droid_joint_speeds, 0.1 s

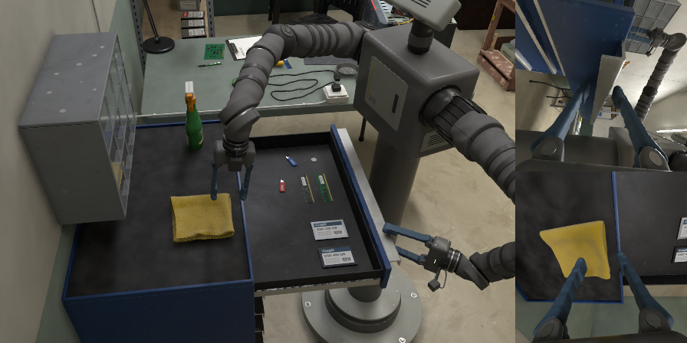R joints 110 -10 -114 51 -95 96 -49, 629 92 202, 13 -4 -99, -96 26 -14, 62. L joints -46 99 -41 123 25 84 -134, 238 292 64, 63 -77 1, -2 0 100, 46. Camera 913 977 1116, -28 -68 -67, -92 39 0

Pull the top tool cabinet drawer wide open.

[0.00, 0.00, 0.00, 0.01, 0.00, 0.00, 0.01, 0.50, 0.00, 0.00, 0.00, -0.01, -0.01, 0.00, 0.00, 0.55]
